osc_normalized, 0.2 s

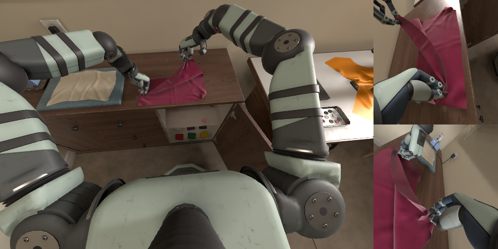R 665 -54 908, 7 0 -100, 47 88 4, 0, tips 13 38 101, 19 47 104, 4 46 103, -9 36 47. L 535 170 840, -26 26 -93, -66 66 37, 0, tips 12 -34 106, 23 -40 105, 7 -45 107, -8 -36 47. Camera 116 -5 1328, 42 -4 -91, -9 -100 0

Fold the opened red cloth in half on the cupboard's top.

[0.001, -0.002, -0.001, 0.000, 0.000, 0.000, 1.00, 0.000, 0.000, 0.000, 0.000, 0.000, 0.000, 0.000, 0.000, 0.000, 0.000, 0.000, 0.000, 0.004, 0.002, 0.017, 0.140, 0.143, 0.001, 1.00, 0.000, 0.000, 0.000, 0.000, 0.000, 0.000, 0.000, 0.000, 0.000, 0.000, 0.000, 0.000]
